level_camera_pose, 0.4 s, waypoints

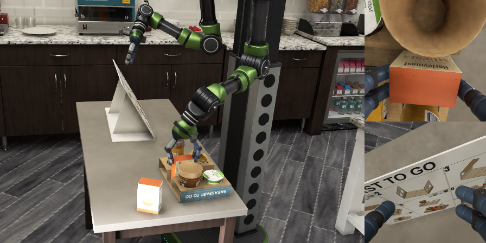R -220 509 1932, -27 95 -15, 0 15 99, 68, tips 0 -43 146, 12 42 146, -12 42 146. L 47 710 1360, 0 100 0, -94 0 -34, 65, tips 0 40 145, 12 -42 147, -12 -42 147. Base. Camera 811, 2 38 92, 100 -6 0
R445627733473595485500515599068t500500500i500500500m500500500 L512678590500600500406500466065t500500500i500500500m500500500 B500500500

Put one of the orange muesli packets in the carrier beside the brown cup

R445627733473595485500515599069m500501500 Lt500502500i500498500m500498500
